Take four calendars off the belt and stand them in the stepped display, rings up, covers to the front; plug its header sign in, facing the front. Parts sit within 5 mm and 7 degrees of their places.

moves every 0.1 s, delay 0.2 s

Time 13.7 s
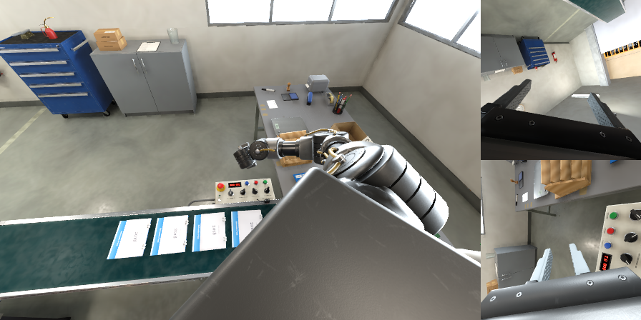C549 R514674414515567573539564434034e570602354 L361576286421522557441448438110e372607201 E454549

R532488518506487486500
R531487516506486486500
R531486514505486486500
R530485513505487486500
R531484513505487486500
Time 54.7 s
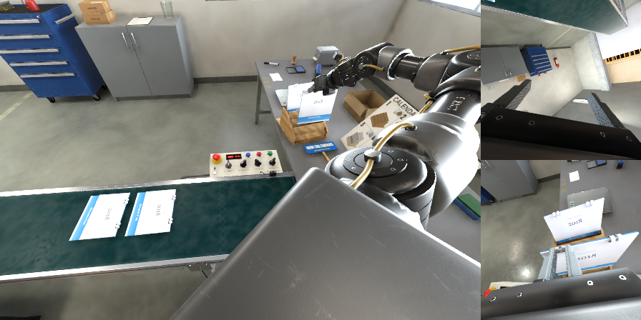C549 R578605444477569569597506525018e613544339 L361576286421522557441448438110e372607202 E454549

R491499531
R492499530
R495500525
R497502520500500501500
R501503514500501502500
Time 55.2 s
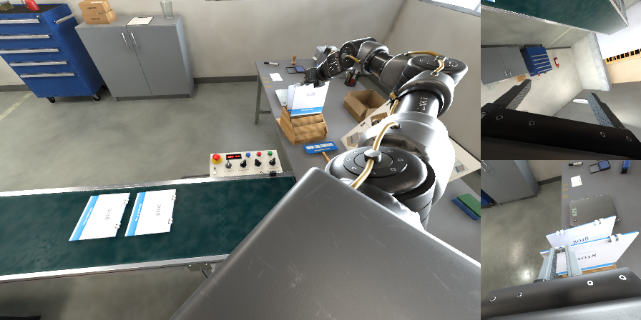C549 R573605461477568570597507525018e601552352 L361576286421522557441448438110e372607202 E454549

R503503509499501502500
R504503505499501502500
R502502503
hold
R500500500501500500500
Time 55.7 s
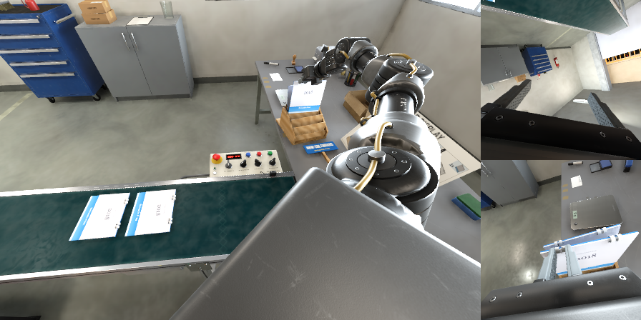C549 R574607468476569569597510524018e593555358 L361576286421522557441448438110e372607202 E454549

R500500500
hold
hold
hold
R501500501501500501500
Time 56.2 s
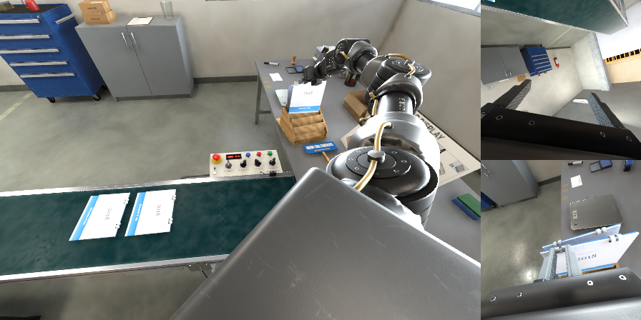C549 R574607469476568569597510524018e593556358 L361576286421522557441448438110e372607202 E454549

R502500501
R505501501501500501500
R507503500501500501500
R506505500
R504506499501500499500
R501508498502499497500
